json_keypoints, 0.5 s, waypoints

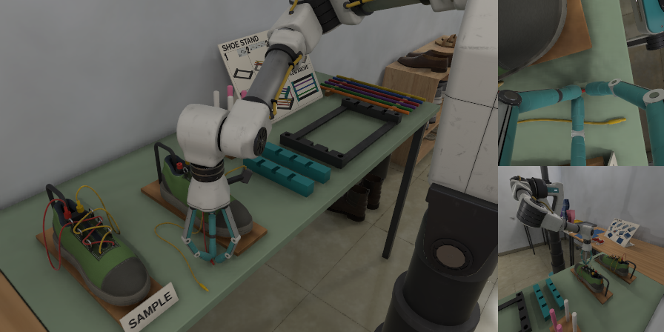R 401 65 823, 0 0 -100, -64 77 0, 5, tips 0 -6 200, 11 6 199, -8 0 199. Camera -10 487 1419, 51 -67 -54, -80 -61 1
{"arm": {"points": [401.1, 65.4, 942.5, 409.0, 55.8, 822.5, 393.0, 75.1, 822.5], "thumb": [0.0, -6.4, 199.8], "index": [10.9, 6.2, 199.4], "middle": [-7.9, 0.1, 198.5]}}

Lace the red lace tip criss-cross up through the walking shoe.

{"arm": {"points": [400.8, 65.4, 942.6, 413.7, 50.1, 822.6, 388.1, 80.9, 822.6], "thumb": [0.0, -16.9, 200.0], "index": [15.1, 8.9, 199.4], "middle": [-14.1, 6.8, 199.6]}}
